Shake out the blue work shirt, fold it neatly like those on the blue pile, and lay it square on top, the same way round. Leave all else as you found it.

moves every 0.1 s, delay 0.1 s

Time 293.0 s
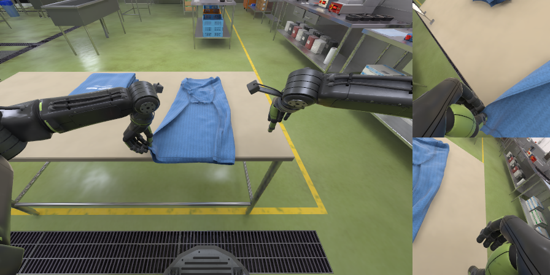C548 R557593350500600500536500593040t515519624i521575625m504575625r488576622l472577609e611533283 L449610342524597495595476481000t514453622i517443626m503447624r488451622l473449609e398551299 E500547

L520487497500498503500e521480511
L521491497500498503500e523482511
R499498499 L521495498501499503500e524482510
L520501497501499504500e526485510
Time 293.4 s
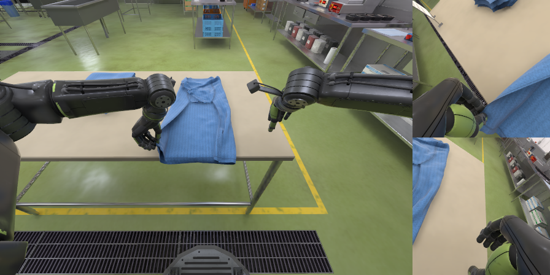C548 R557593350500600500536500593040t515519624i521575625m504575625r488576622l472577609e611533283 L457604341518598496597481484000t514453622i517443626m503447624r488451622l473449609e407542304 E500547

L520505497501499504500e528488510
L520508498501499504500e529490509
L520511498500499504500e532493509
L519512499501499505500e531495508
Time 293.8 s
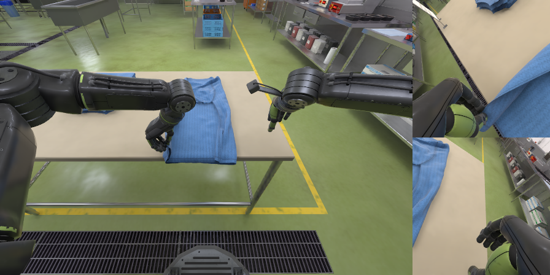C548 R557593350500600500536500593040t515519624i521575625m504575625r488576622l472577609e611533283 L466607340512599498598488485000t514453622i517443626m503447624r488451622l473449609e419536308 E500547

L517512499501500505500e529500507
L515514498501500505500
L514516498501500505500
L511513498501500503500
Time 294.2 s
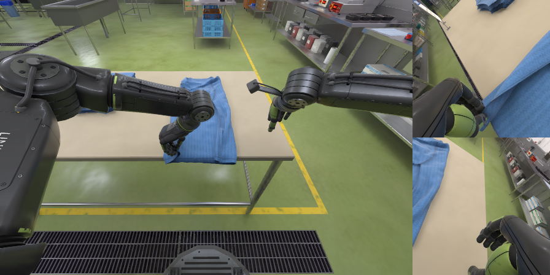C548 R557593350500600500536500593040t515519624i521575625m504575625r488576622l472577609e611532283 L474613340504600499599496486000t514454622i517443626m503447624r488451622l473449609e432536311 E500547

L507510498500500502500
L502504499
hold
L499499499501500500500
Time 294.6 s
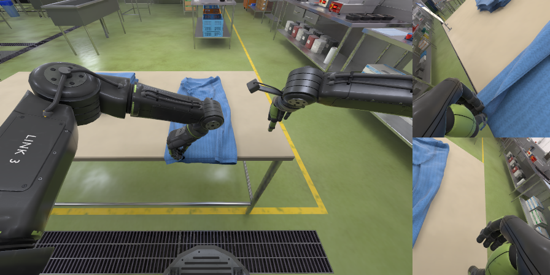C548 R557592350500600500536500593040t515519624i521575625m504575625r488576622l472577609e611532283 L477617340500600499599500486000t514454622i517443626m503447624r488451622l473449609e438540312 E500547

hold
hold
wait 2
L498499499
hold
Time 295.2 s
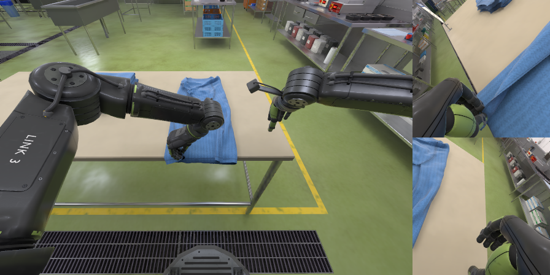C548 R557592350500600500536500593040t515519624i521575625m504575625r488576622l472577609e611532283 L477617340500600500599500486000t514454622i517443626m503447624r488451622l473449609e438540312 E500547

hold
hold
L499499500t504479489i502520492
L499499500500501500500t502492496i502512495m501501499r500495500l499496500
L499499500500501499500t501506501i503502498m501496500r500493500l498491500
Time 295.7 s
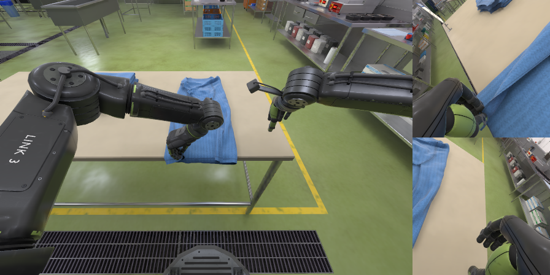C548 R557592350500600500536500593040t515519624i521575625m504575625r488576622l472577609e611532283 L477617340500600500599500486000t514454622i516443626m503447624r488451622l473449609e438540312 E500547

L499499499500501499500t501513502i503498499m501492501r500490500l499490500
Lt500515503i503496499m500491501r500492500l500494500
L500498500500501499500t499514502i502493500m500491501r500492500l501493500
Lt500506501m500496501
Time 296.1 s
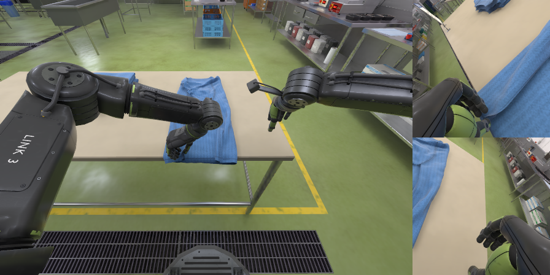C548 R557592350500600500536500593040t515519624i521575625m504575625r488576622l472577609e611532283 L477617340501600500599499484012t515467624i521440625m504439625r488440622l472439609e437539312 E500547

Lt500504500i500495501m500496500r500495500l501494500
L499499500500501499500t500501500m500498500
Lt500503500i499496500m500496500r500495500l500495500
L499499499500501499500
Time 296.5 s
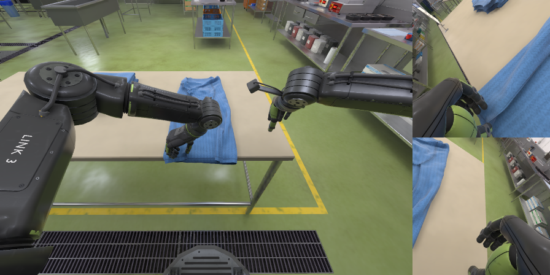C548 R557592350500600500536500593040t515519624i521575625m504575625r488576622l472577609e611532283 L477617341502600500599498483022t515472624i521434626m504434625r488435622l473433609e437539312 E500547

L500499499
hold
hold
hold
L509501500499501497500t500502500i500499500m500499500r500499500l500499500
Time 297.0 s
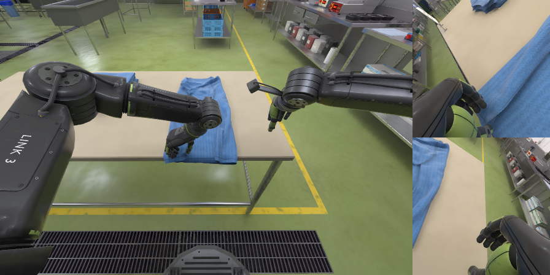C548 R557592350500600500536500593040t515519624i521575625m504575625r488576622l472577609e611532283 L477617341503600499598497483027t515474624i521432625m504432626r488431622l472430609e436539312 E500547

L518501501499502494500t500504500i500496500m500496500r500496500l500496500
L518497502499504493500t500504500m500497500
L513490503499506493500t500505500i500496500m500496500r500496500l500496500
L506474503499507496500t500503500e496485497
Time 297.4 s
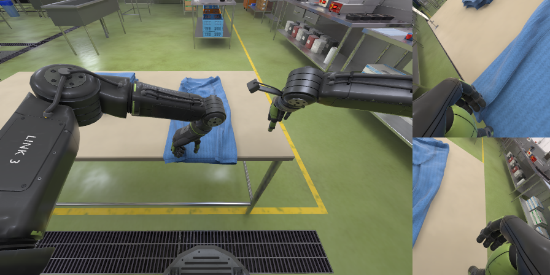C548 R557592350500600500536500593040t515519624i521575625m504575625r488576622l472577609e611532283 L484617341511599497597489478034t515477624i521428625m504429626r488428622l472426609e438540312 E500547

L501461502500509499500t500503500i500498500m500498500r500498500l500498500e495477495
L499465502501511500500e493478494
L497478501501512501500
L493485502501513502500
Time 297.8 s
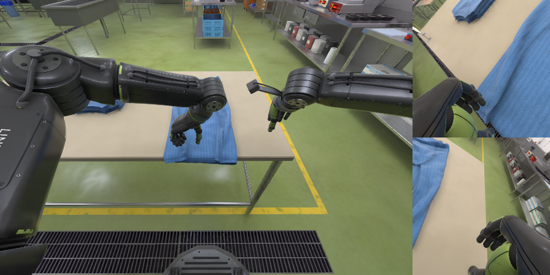C547 R557593350500600500536500593040t515519624i521575625m504575625r488576622l472577609e611532284 L486604343512599496592487464039t515480624i521426625m504426626r488425622l472424609e435533311 E500547

L490488503501514502500m500499500l500499500
L486489503501514501500
L482490503502514501500
L477490503502514502500
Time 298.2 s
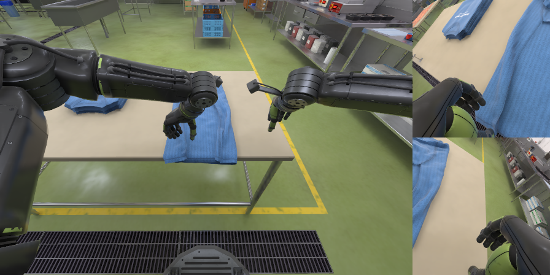C548 R557593350500600500536500593040t515519624i521575625m504575625r488576622l472577609e611533283 L481599344509599495583490445040t515481624i521426625m504425626r488425622l472423609e429529308 E500547

L474491504501514502500
L470492504501514502500
L467493504502515502500i500499500r500499500e466495484
L463494504502515501500e463497481
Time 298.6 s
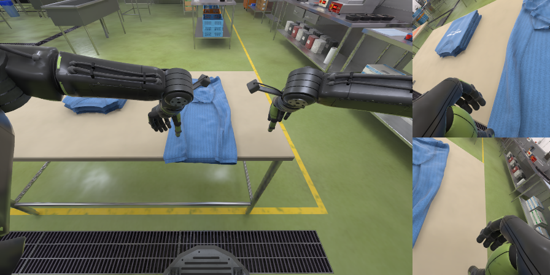C548 R557593350500600500536500593040t515519624i521575625m504575625r488576622l472577609e611533283 L469595347505600496569493428040t515481624i521426625m504425626r488425622l472423609e417526304 E500547

L460494504502514501500e461501478
L457495505502514502500e460504475
L455496505501514502500t500501500e460507472
L451497505501514502500e460510468
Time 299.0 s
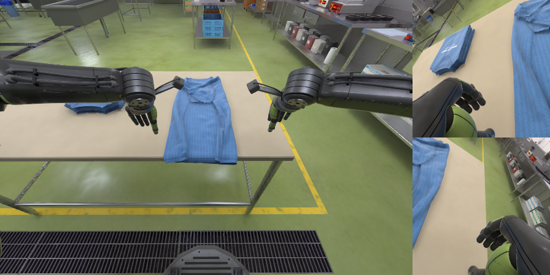C548 R557593350500600500536500593040t515519624i521575625m504575625r488576622l472577609e611533283 L451593350502600498551497414041t515481624i521425625m504425626r488424622l472423609e399526294 E500547

R500499499 L450498505502513502500e462513466
L458498504502511501500e471512471
L470498503501508501500
L485498501
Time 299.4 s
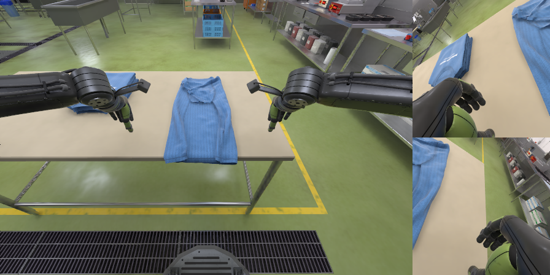C547 R557592350500600500536500593040t515519624i521575625m504575625r488576622l472577609e612533284 L432593352500600500534500406041t515482624i521425625m504425626r488424622l472423609e384531281 E500547

L496499500
L500499499500500500500
hold
hold
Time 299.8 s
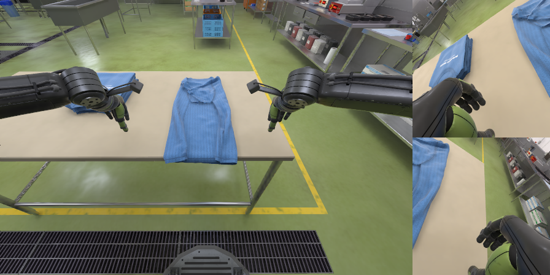C548 R557593350500600500536500593040t515519624i521575625m504575625r488576622l472577609e611533283 L429593353500600500532500405041t515482624i521425625m504425626r488424622l472423609e381532278 E500547

hold
hold
L501499499
L502499499
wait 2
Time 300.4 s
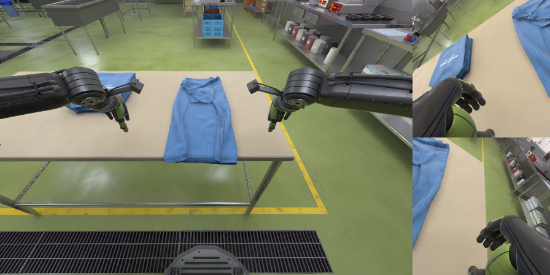C547 R557593350500600500536500593040t515519624i521575625m504575625r488576622l472577609e611533284 L429593353500600500533500405041t515482624i521425625m504425626r488424622l472423609e381532278 E500547

hold
R496496501501497500500t501503500i499499500r500499500l500499500 L504496503502503500500t500499500i500501500m500501499r500501500l500501500
R491493505503493500500t501508499i499497500m500498500r500496500l500496500 L509492507503506500500t500496500i500504500m500503499r500504500l500503500
R485489508505490499500t500503500i500499500m500499500 L514489511505510501500t501493499i500503500
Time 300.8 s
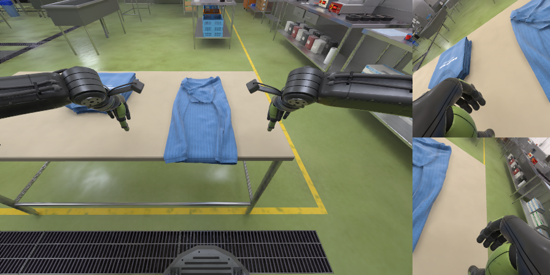C547 R556592351500600501533499594039t515521624i521574625m504575625r488575622l472577609e611533284 L431592354500600502530502405040t515481624i521425625m504426625r488425622l472423609e381532278 E500547

R481487510507488499500t501511498i500494499m500496499r500495500l500495500 L517486515507513501500t500496500i500504500m500504500r500504500l500504500
R480485511507487500500t500500501i500496500m500496500 L518485516507513500500t500496499i500502500m500501500r500503500l500503500
R481485512507486500500t500501501r500495500l500495500 L518486515507513500500t501488498i500506499m500503500r500505500l500505500
R481486512507486500500t499499501i500498501m500497501e494496504 L518486515507514501500t500497500i500504500m500504500
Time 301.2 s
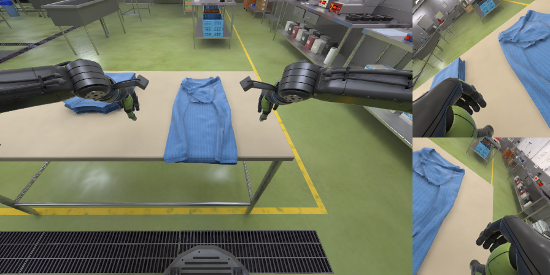C547 R548586357500599511515489598028t516527624i521569625m504571625r488570622l472571609e609532285 L438586361500599511512511401030t515475624i521430625m504429625r488430622l472428609e383531280 E500547

R480486511507487499500t500503500i500497500m500496500r500495500l500495500 L518485516507514501500t500499501i500504500r500505500l500505500
R480485511507487499500t500504500i500496500m500495500 L518485516507513500500t499501502i500503501m500504501
R481486511507487500500t500504500i500495500m500495500r500496500l500497500 L518486515507513500500t500498500i500504500m500504500r500504500l501504500e506497506
R485488509506489500500m500496500 L514489512506511500500t500499500i500502500m500502500e506496505
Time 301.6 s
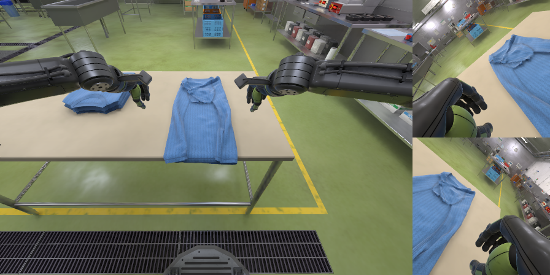C548 R539580363498598521494479598021t515529624i521566625m504566625r488564622l472566609e607530287 L446581368503598521491521403022t515471625i521435625m504434625r488435622l472433609e385531283 E500547

R490492506504492500500t500504499m500499500 L510491508504508500500t500492498i500504499m500502499e504499504
R495495502t501511497i500495498m500497499 L505495503502504500500t500501500i501500500m499500500e501501502
Rt500502500i500498500m500499500 Lt500495499i500503500m500502500
R500499499501500500500t500505498i500496499m500498499 L500499499t501491497i500505498m500503499
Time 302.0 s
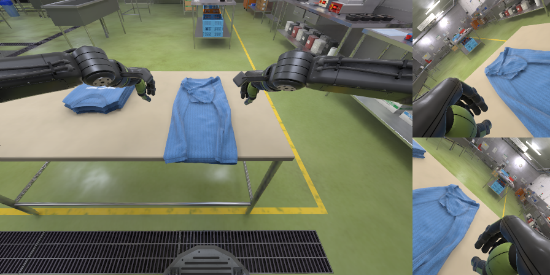C548 R535578365496597525485475596010t516537623i521561624m504562625r488562622l472565609e606530288 L450578372504597525481526405015t515467624i521438625m504436625r488438622l473435609e387530284 E500547

Rt499494502i500503501m500501501 Lt501486496i499507498m501504499
Ri500502501m500500501 Lt500502501i500499500m500500501
Lt499509503i500495502m500499501
hold
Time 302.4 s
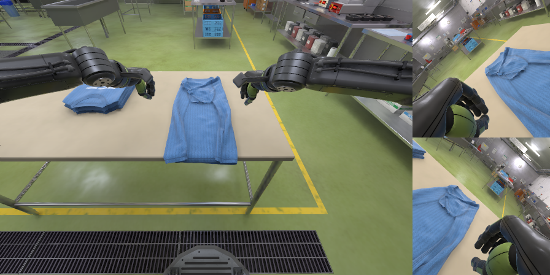C548 R535578365496597526485474595015t515533624i521562625m504562626r488562622l472565609e606530288 L450578372505597525481526405005t516461622i521442624m504439625r488438622l473435609e387530285 E500547

B503500500
B511502500
B522504500
B533506499
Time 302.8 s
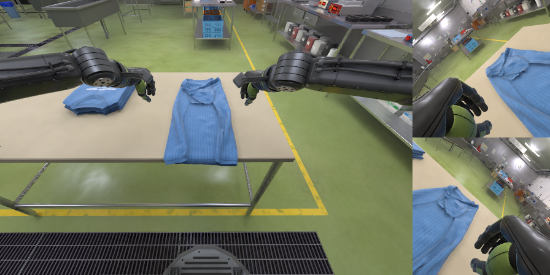C547 R535577366496596526485473595015t515532625i521562626m504562626r488562622l472565609e606530289 L450577373505597526481526405015t515468624i521438625m504438625r488438622l473435609e387530285 E500547

B542507499
B548508499
B551509499
B552509499
